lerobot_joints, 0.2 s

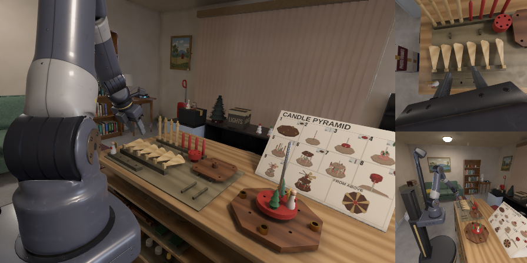R joints -45 26 108 -39 26 66, 418 273 1036, 49 10 -87, 21 -98 0, 46. Torso joints 589. Base. Camera -52 -377 1287, 77 57 -30, 61 -79 7
{"j1.pos": -45.1, "j2.pos": 25.9, "j3.pos": 108.1, "j4.pos": -39.4, "j5.pos": 25.6, "j6.pos": 65.8, "grip.pos": 42, "t1.pos": 589.2, "forward.pos": 0.0, "left.pos": 0.0, "turn_left.pos": 0.0}

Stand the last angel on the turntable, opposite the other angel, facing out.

{"j1.pos": -52.7, "j2.pos": 30.9, "j3.pos": 102.1, "j4.pos": -42.9, "j5.pos": 32.7, "j6.pos": 80.7, "grip.pos": 42, "t1.pos": 589.2, "forward.pos": 0.1, "left.pos": 0.2, "turn_left.pos": 0.0}
